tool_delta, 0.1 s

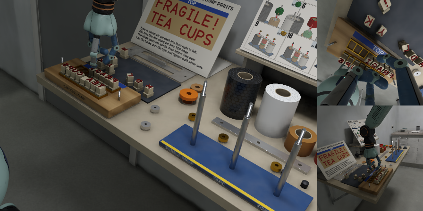R -128 501 957, -9 100 -3, 82 5 -58, 38, tips 0 28 102, 23 13 147, -24 13 147. Base. Camera 589, 6 56 83, 99 -11 0

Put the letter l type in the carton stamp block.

R519518496498502472501i500500500m500500500
